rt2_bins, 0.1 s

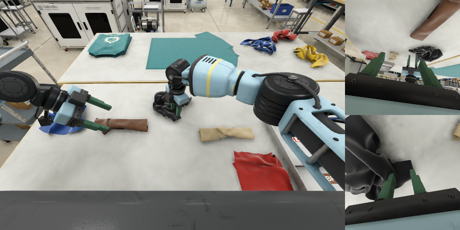R 574 -14 869, -2 3 -100, -85 -52 0, 35. L 433 224 999, 12 -66 -74, 98 18 0, 80. Base. Head 0 52. Camera 162 0 1359, 62 0 -79, 0 -100 0

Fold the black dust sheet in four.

0 127 128 122 128 128 131 183 128 128 128 128 128 128 70 128 128 128 128 128
